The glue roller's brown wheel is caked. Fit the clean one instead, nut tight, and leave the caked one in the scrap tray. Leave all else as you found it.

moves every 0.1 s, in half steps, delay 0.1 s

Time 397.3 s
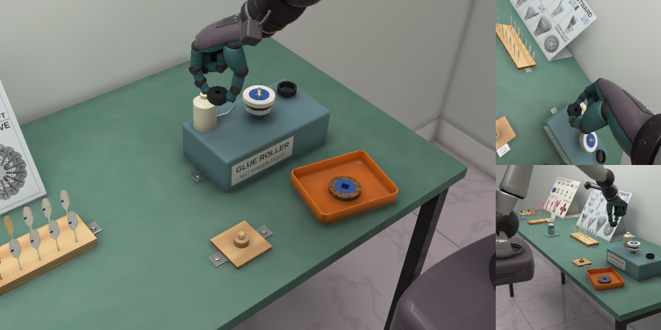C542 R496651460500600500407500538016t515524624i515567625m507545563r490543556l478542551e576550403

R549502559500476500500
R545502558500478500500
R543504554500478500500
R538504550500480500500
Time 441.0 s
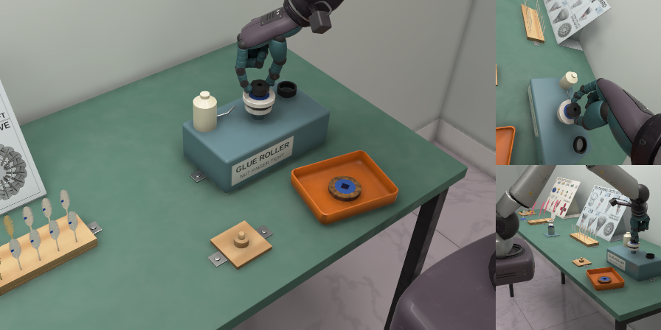C542 R511663482500600499400500509013t506528625i524565626m507545570r490542561l478541555e583562426

Rt513513496i493487495
Rt512514496
hold
Rt503498500i498502500
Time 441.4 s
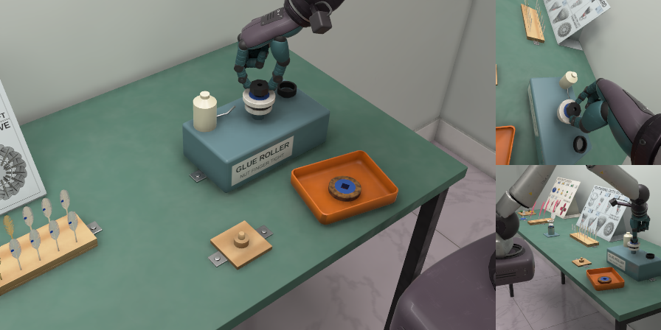C542 R511663482500600499400500510016t516526625i515567625m507545570r490542561l478541555e583562426

Rt502495500i499505500
R501498496t499495500i500504500
Rt492498500i507501500
Rt484503500i514497500
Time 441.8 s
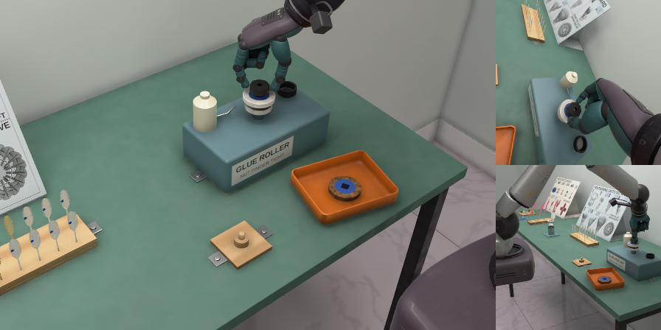C542 R511663482500600499400500509022t515521625i516571625m507545570r490542561l478541555e583562425

Rt482508500i518493500
Rt488509500i512491500
Rt498511500i503490499
Rt507513499i494487497
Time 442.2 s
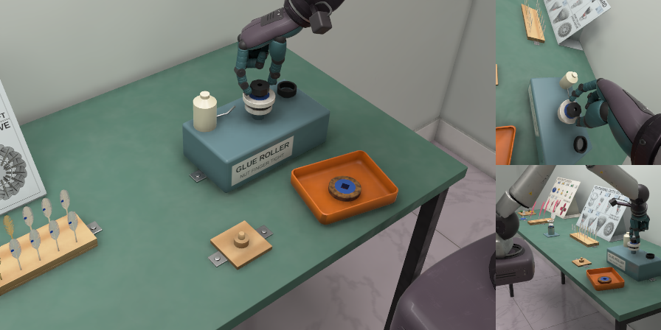C542 R511663482500600499400500510009t497530625i533562625m507545570r490542561l478541555e583562425

Rt511514498i492486496
Rt512508499i493489496
Rt512508499i493489496
Rt513508499i492490496
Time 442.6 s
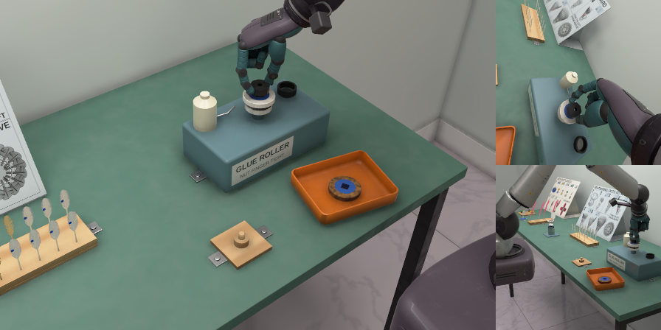C542 R511663482500600499400500510007t501531625i531561625m507545570r490542561l478541555e583562426

Rt513509498i491490496
Rt514509497i491489495
Rt514511496i491488495
Rt514513496i493487495
